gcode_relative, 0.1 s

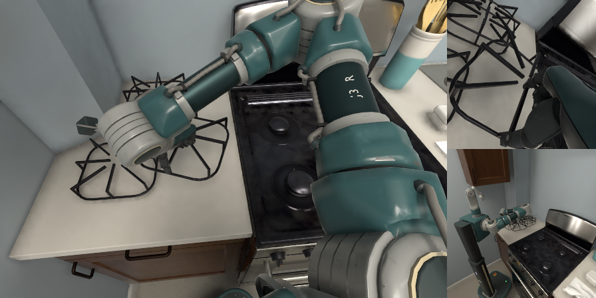R 451 -102 135, 3 -3 -100, 73 -68 4, 56, tips 17 -1 125, 14 96 126, 6 45 63, -10 43 56, -22 42 51. Base. Head -31 52. Camera 119 -42 555, 53 -31 -79, -51 -86 0

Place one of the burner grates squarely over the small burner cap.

G91 G1 X-4.0 Y-21.2 Z-0.2 A-0.1 B0.0 C-3.0 S40.9
